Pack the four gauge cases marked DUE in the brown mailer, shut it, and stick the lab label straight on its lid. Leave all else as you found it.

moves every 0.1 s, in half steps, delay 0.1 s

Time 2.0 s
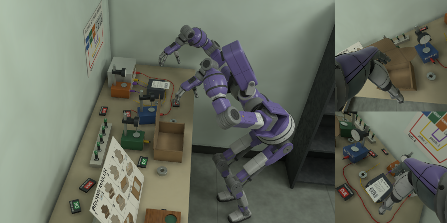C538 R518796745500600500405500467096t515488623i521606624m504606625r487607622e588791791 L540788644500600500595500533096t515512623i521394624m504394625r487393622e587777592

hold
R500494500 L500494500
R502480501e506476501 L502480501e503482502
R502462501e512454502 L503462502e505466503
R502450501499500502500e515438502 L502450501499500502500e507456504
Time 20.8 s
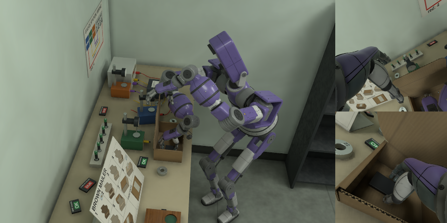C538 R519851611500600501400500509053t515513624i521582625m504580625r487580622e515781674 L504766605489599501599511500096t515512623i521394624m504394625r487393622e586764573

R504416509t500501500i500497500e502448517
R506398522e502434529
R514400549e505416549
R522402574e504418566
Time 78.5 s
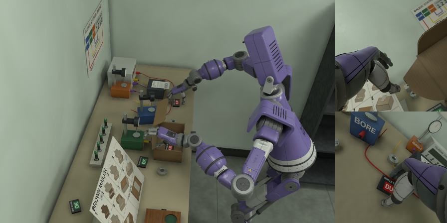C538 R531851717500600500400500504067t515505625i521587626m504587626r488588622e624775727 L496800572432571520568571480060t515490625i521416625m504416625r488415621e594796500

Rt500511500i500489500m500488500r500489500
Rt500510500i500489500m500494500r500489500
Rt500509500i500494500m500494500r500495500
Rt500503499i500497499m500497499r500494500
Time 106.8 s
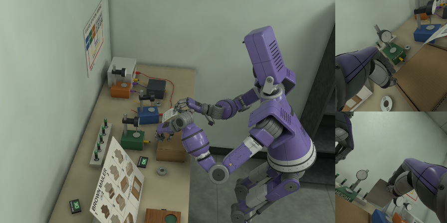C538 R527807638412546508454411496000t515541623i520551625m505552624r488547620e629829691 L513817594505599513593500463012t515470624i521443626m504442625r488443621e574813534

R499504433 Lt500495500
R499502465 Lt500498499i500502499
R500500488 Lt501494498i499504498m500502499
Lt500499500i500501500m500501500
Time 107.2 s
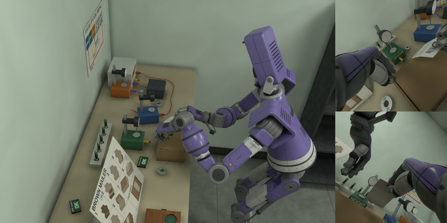C538 R527808624412546508453412496000t515541623i520551625m505552624r488547620e624833679 L513817594505599513593500463006t515465624i521443626m504444625r488443621e574813534

Lt500495499i500502499m500501499
R500500500498500499500 Lt501491498i500504499m500502499
R500506500491498500500 Lt500501501i500498501m500499501
R499514502486498501500 L500502504498498499500m500498501
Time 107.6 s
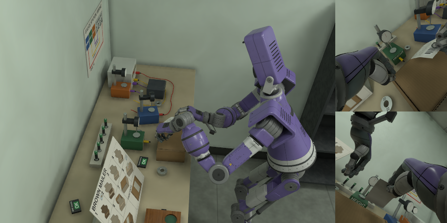C538 R527808624412547508453412496000t515541623i520551625m505552624r488547620e624833679 L513817595505599513593500463000t516459623i521447624m504445624r488443621e574813534

R499526502486498501500 L502506529496492500500
R498530499490498501500 L503512557492484502500i500499500
R503532499 L502514570492478502500
R507530499 L504514571492478502500
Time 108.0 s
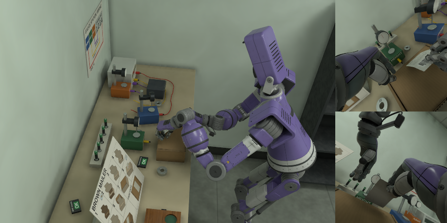C538 R527813623411546502454411504000t515541623i520551625m505552624r488547620e628834678 L513819602503599510596500470003t515462624i521444626m504444625r488443621e572813539

R513532498e517504503 L503514573492478502500
R514530499e516502504 L502514570492478502500
R516528500e519504504 L503514568492478502500
R516528500e520506502 L502516565492480502500
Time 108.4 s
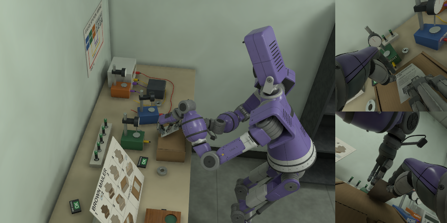C538 R530820623411546502454411504000t515541623i520551625m505552624r488547620e631835678 L513822617501600504599499487004t515462624i521444625m504444625r488443621e568814554

R516528500500502504500e521506500 L502524549492486502500
R514528499501502510500 L501532531495492502500
R508518498 L501534514499496502500
R503506499501500503500 L502530505
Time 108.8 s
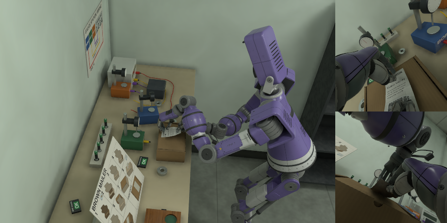C538 R533825623410543503457410504000t515541623i520551625m505552624r488547620e636837678 L513826626500600499600500496004t515462624i521444625m504444625r488443621e568813565

R500500500 L500520500
Rt501510497i500490496 L500516500
L500510500
hold
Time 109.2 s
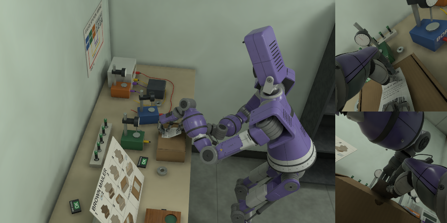C538 R533826623409542503458409504000t515540623i521551625m505552624r488547620e636837678 L514831627499600500600501497004t515462624i521444625m504444625r488443621e569815565

hold
L500508500
L500510500
Lt500501500
Rt501512496i499490496m500495498
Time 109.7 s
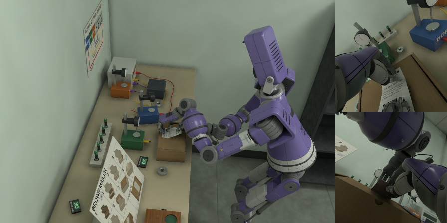C538 R533826623409542503458409504000t515540624i521551625m505552624r488547620e636837678 L514831627499600500600501497003t515462624i521444625m504444625r488443621e569816565

L501510498
hold
hold
Rt501506498i499495498m500497499 Lt501501501
Rt500500499i500501500m500500499 Li500499500
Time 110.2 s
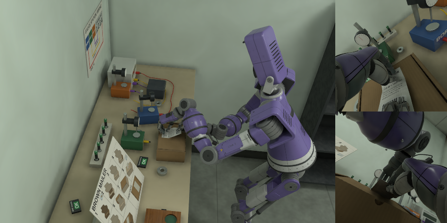C538 R533826623409542503458409504000t515540624i521551626m504552624r488547620e636837678 L514831627499600500600501497004t515463624i521444625m504444625r488443621e570816565

Rt500499500m500501500r500501500 L501512498
Rt500499500i500502500m500502500r500502500
Rt500498500i500502500m500503500r500503500
Rt500497500i500503500m500503500r500504500
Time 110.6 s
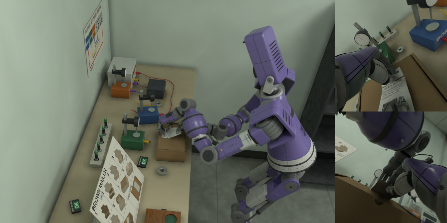C538 R533826623409542503458409504000t515538624i521552626m504553624r488548620e636837678 L514831627499600500600501497003t515462624i521444625m504444625r488443621e570816565

Rt500492500i500510500m500507500r500511501
Rt500491500m500507501r500512501
Rt501491500 Lt501502500
Rt501494501m500503501
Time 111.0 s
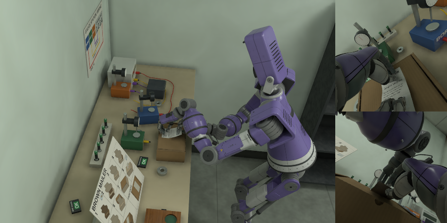C538 R533826623409542503458409504016t515530624i521561625m504560625r488560621e636837678 L514831627499600500600501497003t515462624i521444625m504444625r488443621e570816565

hold
Rr499501500 Li500499501
Rt501500500 Lt501502501
Rt501502500
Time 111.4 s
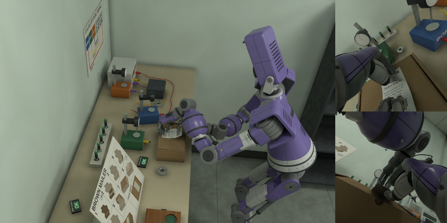C538 R533826623409542503458409504022t515525625i521562626m504562625r488562621e636837678 L514831627499600500600501497004t515463624i521444625m504444625r488443621e570816565

hold
Rt500503500
hold
Rt500502500
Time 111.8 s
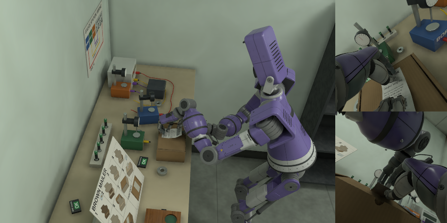C538 R533826623409542503458409504020t515528625i521562626m504562625r487563621e636837678 L514831627499600500600501497004t515463625i521445625m504444625r488443621e570816565

Rt500502500 Lt500501500i500498501
R504500500 Li500497501
R513500501498500495500
R522500501498498492500
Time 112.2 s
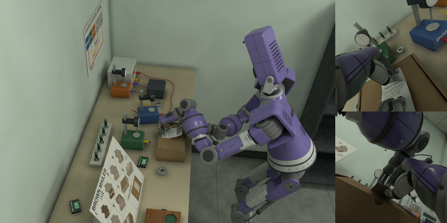C538 R534826623410542503458409504018t516529625i521562626m504562625r487563621e636837678 L514831627499600500600501497004t515464624i521445625m504444625r488443621e570816565

R528498500499498493500
R532500500500498491500t499502499 Lt500498500i500495501
R536504502500500488500 L498510499
R538506501500500488500t500501500 Lt500497500
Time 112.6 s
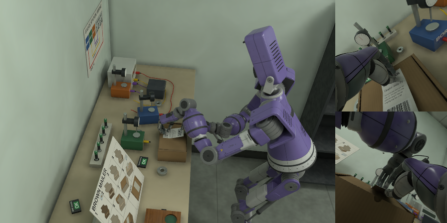C538 R540826623412548502452412504017t515530624i521562626m504562625r487563621e640837680 L514831627499600500600501496006t515465625i521444625m504444625r488443621e570816565

R540510497500500488500t500501500 L498512499
R542512498502500488500e526500510 Lt501497499
R545516498506500490500e526500510 Lt501497499
R533512498504500493500 Lt501497499
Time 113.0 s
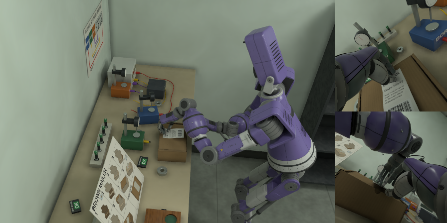C538 R550828623417556502444417503016t515531624i521562626m504562625r487563621e646838681 L514831627499600500600501496006t515464625i521443625m504444625r488443621e570816565

R512506500 Lt501496499i501497501
hold
Li501497501
hold
